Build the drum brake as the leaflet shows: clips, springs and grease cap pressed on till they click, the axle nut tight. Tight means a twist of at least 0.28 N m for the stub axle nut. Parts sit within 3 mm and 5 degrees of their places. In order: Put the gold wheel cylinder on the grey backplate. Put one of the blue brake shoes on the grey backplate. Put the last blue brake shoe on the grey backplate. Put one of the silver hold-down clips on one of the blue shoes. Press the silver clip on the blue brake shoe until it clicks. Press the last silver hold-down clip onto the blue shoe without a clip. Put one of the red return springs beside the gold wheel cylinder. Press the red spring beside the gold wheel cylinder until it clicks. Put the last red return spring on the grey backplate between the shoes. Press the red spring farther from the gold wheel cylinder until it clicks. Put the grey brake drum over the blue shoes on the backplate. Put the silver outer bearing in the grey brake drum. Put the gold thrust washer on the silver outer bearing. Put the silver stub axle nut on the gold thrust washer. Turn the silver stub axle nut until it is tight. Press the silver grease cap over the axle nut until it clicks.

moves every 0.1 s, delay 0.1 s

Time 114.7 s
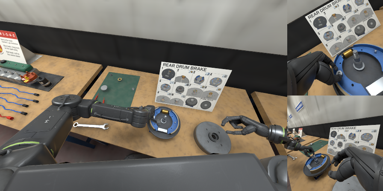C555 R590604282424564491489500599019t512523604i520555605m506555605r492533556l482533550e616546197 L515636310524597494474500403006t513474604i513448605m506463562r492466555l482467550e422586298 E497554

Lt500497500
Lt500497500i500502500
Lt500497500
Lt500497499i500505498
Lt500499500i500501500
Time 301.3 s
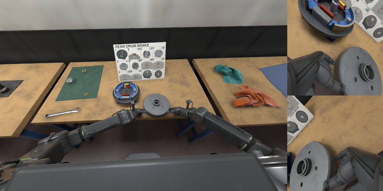C555 R546651327410540516541569559044t513499604i513575606m505537562r492534556l482533550e613594245 L502650326588542522547432444039t510496605i513426606m505464563r492466555l482467550e410609266 E497554

R507496500i500502499 L491496499t502504500i500499500
R508495500i499504499 L490495499t502504500i499494500
R507494499 L491495498i498493500
R506494499 L493495498i499495499
L496496498t500501500
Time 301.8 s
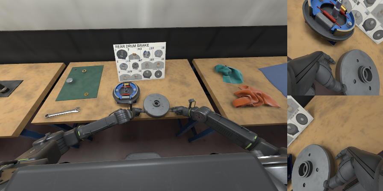C555 R549649328410540516541569560046t513499604i513579605m505537562r492534556l482533550e616591246 L499649326588542522547432443045t513500605i513422606m505464563r492466555l482467550e407608266 E497554

R502497499 L498497499
Li500499500
hold
hold
L499499499
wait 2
R499499501504496496500t500498500i500503500 L499500502504505505500t500503500i500497500
R499500503508492492500t500497500 L499501504508509509500
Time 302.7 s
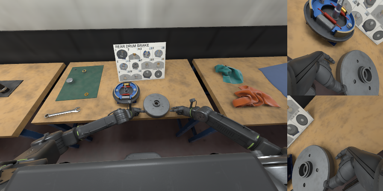C555 R550648328410540516541569560046t513499604i512579605m505537562r492534556l482533550e616590246 L498648326588542522547432443046t513501605i513420605m505464563r492466555l482467550e406607266 E497554

R499501505511489488500 L499501506511513513500
R500501506513488487500 L498501507512514515500
R500500507513487486500 L498502507512514515500
R500500506513487486500 L498502507513514515500e500491515
R499501506513487486500 L499502506513515515500
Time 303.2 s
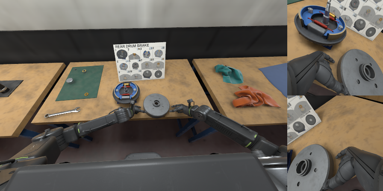C555 R550649330415551510541554574051t512496604i512582605m505537562r492534556l482533550e616591247 L498649328583554515546449428051t513504605i513417605m505464563r492466555l482467550e407605269 E497554

R499501506513487486500 L499501507513515516500
R499501506513487486500 L499501507513515516500
R499501506513486486500 L499501507513515516500
R499501506513486486500 L499502506512515515500
R499501506513487486500 L499502507512514516500
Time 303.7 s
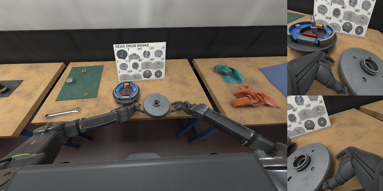C555 R550650332425566505534531589051t512496604i512582605m505537562r492534556l482533550e615591249 L497651331572569510538473411051t513504605i513417605m505464563r492466555l482467550e407602275 E497554

R498502506514487487500 L500503507511514517500
R498503507514486488500 L501502508510514518500
R498504509514485490500 L501503509509513518500
R498504510514484491500 L501503509509513519500e510489519
R498505511514484491500 L502503510509513519500
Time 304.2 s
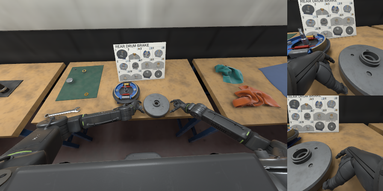C555 R550652336437577505519508598051t512496604i512582605m505537562r492534556l482533550e614592252 L497652335556582509523495403051t513504605i513417605m505464563r492466555l482467550e409599280 E497554

R497504510514485492500 L503503509508512519500
R495503507510490494500 L505502506506509514500
R492501503 L507501503
R490500501 L509500501
R490499499501499499500 L509499500501501501500
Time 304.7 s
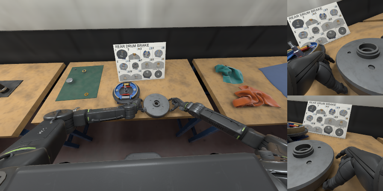C555 R549654339444582508501492600051t512496604i512582605m505537562r492534556l482533550e613592256 L498654338538592511508508401051t513504605i513417605m505464563r492466555l482467550e414596286 E497554

R491499499 L508499500
R492499498 L506499499
R492499493500500501500 L504499493500500498500
R492499486500500502500t502501501i502499501 L501500487500501495500
R492500481t503501501 L499500481500501493500t504499500
